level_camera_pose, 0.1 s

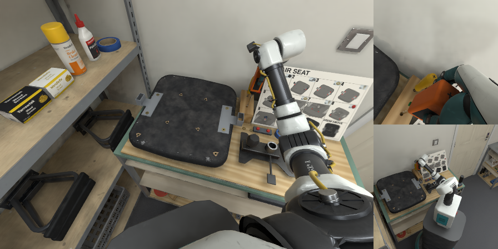R 323 418 595, 0 100 1, 26 -1 96, 36, tips 15 21 124, 23 72 125, 7 72 125, -10 43 56, -22 42 51. Base. Head -20 50. Camera 677, 0 78 63, 100 0 0
R581604399500600501526499596036t500500500i500500500m500500500r500500500l500500500 B500500500 E500500

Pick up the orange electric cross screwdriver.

R581603399500600501526499596021t503532489i498482495m499483494l501499501
